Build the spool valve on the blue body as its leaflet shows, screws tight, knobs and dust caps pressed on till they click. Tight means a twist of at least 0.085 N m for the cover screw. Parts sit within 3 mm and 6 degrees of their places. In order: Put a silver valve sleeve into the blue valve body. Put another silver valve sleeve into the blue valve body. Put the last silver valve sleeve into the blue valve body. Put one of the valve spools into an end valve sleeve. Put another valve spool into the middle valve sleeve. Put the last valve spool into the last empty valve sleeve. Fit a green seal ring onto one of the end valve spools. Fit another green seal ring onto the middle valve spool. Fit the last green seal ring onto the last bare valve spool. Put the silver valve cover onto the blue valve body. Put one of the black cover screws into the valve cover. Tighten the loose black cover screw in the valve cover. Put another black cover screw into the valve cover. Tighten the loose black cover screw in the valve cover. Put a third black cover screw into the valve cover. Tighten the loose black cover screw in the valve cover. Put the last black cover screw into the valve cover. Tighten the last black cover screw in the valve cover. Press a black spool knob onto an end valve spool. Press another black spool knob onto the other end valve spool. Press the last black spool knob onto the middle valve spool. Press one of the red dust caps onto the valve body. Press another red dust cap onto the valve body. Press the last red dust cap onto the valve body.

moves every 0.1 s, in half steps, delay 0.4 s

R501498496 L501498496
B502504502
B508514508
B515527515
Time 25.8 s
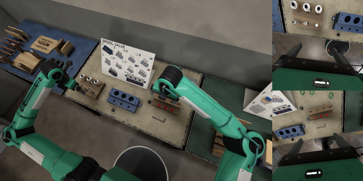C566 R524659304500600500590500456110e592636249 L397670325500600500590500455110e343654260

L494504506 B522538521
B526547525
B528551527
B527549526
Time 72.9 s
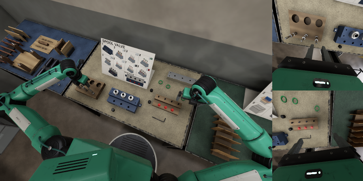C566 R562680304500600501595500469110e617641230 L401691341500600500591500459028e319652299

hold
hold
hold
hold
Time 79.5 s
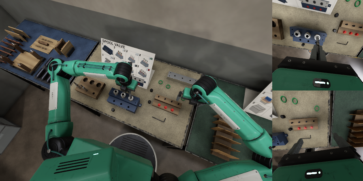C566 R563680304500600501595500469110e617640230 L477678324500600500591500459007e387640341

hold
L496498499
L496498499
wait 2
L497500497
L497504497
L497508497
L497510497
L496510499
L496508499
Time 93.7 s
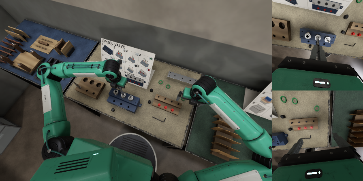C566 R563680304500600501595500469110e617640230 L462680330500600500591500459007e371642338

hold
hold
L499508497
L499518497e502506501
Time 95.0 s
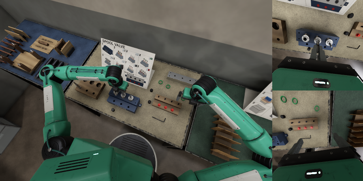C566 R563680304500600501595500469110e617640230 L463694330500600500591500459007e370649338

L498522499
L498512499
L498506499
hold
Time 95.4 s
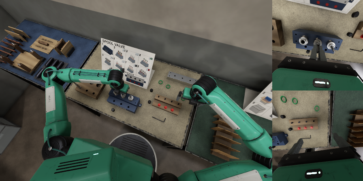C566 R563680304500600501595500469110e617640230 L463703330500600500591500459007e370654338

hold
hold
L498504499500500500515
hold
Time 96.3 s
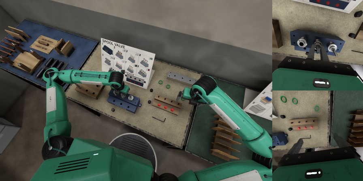C566 R563680304500600501595500469110e617640230 L463706330500600500591500459022e370655338

L490438498e494466498
L468446505e472470490
L439462516e442484477
L411480521e416494463
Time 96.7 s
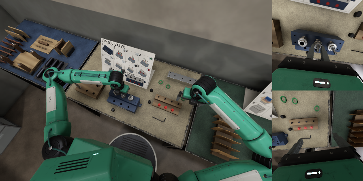C566 R563680304500600501595500469110e617640230 L462701330500600500591500459022e370652338

L397490524
L393496525
L393498525
L394498528
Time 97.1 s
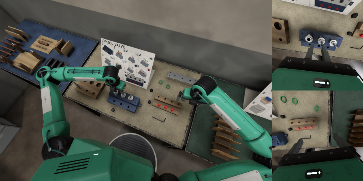C566 R563680304500600501595500469110e617640230 L454692332500600500591500459028e358647333

L394496529
L392494529
L392494527
L393492525
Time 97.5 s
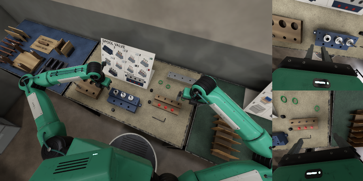C566 R563680304500600501595500469110e617640230 L431691338500600500591500459028e338649320

L395490526
L395488526
L395488526
L397492526
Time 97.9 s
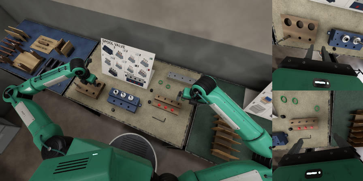C566 R563680304500600501595500469110e617640230 L408690344500600500591500459028e323650304

L404498525
L422508521
L448522513
L473526505
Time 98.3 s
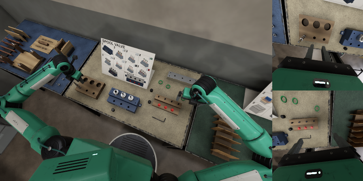C566 R563680304500600501595500469110e617640230 L385688350500600500591500459028e314650290

L492522499
L501514498
L503508499
hold
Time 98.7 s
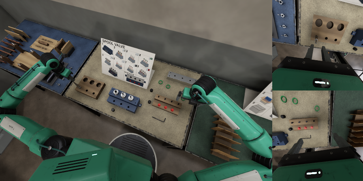C566 R562680304500600501595500469110e617640230 L371691354500600499591500459028e311651284

L501500498
hold
hold
hold
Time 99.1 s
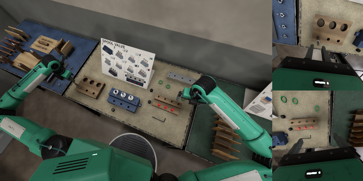C566 R562680304500600501595500469110e617640230 L370694355500600500591500459028e311651284

hold
L501498496
hold
L501498496
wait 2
L503510499
L503524499
L503534497
L501538496
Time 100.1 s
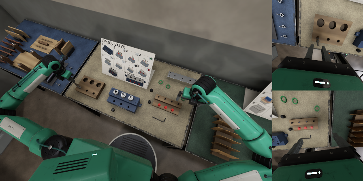C566 R562680304500600501595500469110e617640230 L371695354500600500591500459028e311651284

L501534496
L501526498
L501516498
L501508498
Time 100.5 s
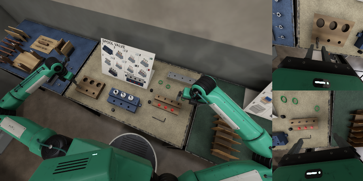C566 R562680304500600501595500469110e617640230 L371702354500600500591500459028e311651283

L499502497
L499500497
L501500498
L501498498502500501472
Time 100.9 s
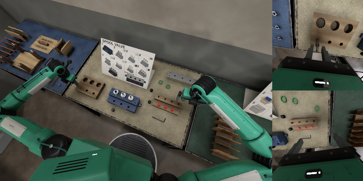C566 R562680304500600501595500469110e617640230 L371706354500600500591500459028e311652283

L501498498
hold
hold
L501496498
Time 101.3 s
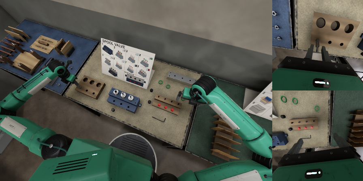C566 R562680304500600501595500469110e617640230 L371707354500600500591500459018e311652283

L501488498
L501476498
L501464498
L499454497
L501456498
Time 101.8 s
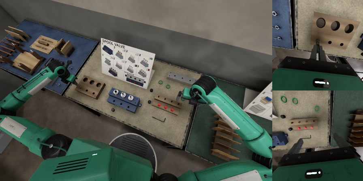C566 R562680304500600501595500469110e617640230 L371706354500600500591501459007e311652283

L501464496
L501476496
L501486498
hold
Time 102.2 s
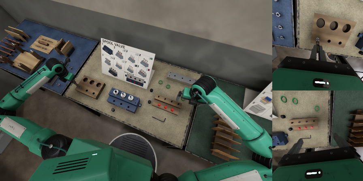C566 R562680304500600501595500469110e617640230 L371699354500600501591500459007e311651283

L501496498
hold
hold
L522492493
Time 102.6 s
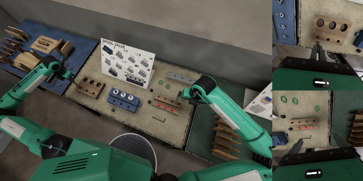C566 R562680304500600501595500469110e617640230 L371695354500600500591501459007e311651284

L543488486
Re500500500 L571480481e520494539
L589472477
L599466474
L599468472499500497500
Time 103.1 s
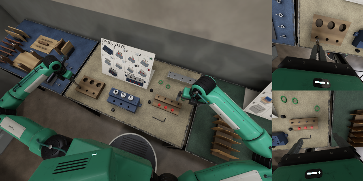C566 R562680304500600501595500469110e617640230 L375694353500600500591501459007e312651286

L599466474
Re500500500 L597466473e551484570
L596466475
L598462476
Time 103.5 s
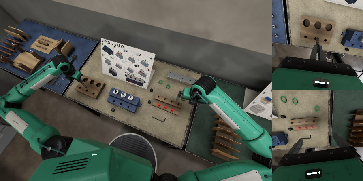C566 R563680304500600501595500469110e617640230 L395688348500600500591500459007e319650298

L598462476
L597462473
L597464473e577476562
L595468473e583474558
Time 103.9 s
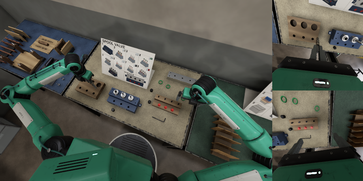C566 R563680304500600501595500469110e617640230 L416681344500600500591500460007e330646313

L587474476e578478550
Re500508506 L573486480e567484537
L550504486
L527520491
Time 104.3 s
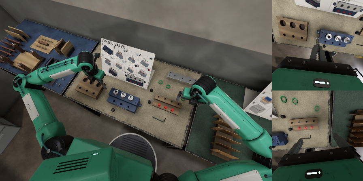C566 R563680304500600501595500469110e617640230 L437674339500600500591500460007e347641326

L510522495
L501516496
L499510497
hold
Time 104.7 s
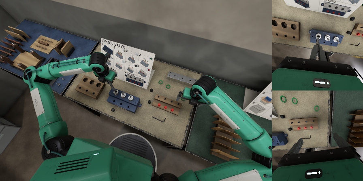C566 R563680304500600500595500469110e617641230 L449674336500600500591500460007e358640332

hold
hold
hold
hold
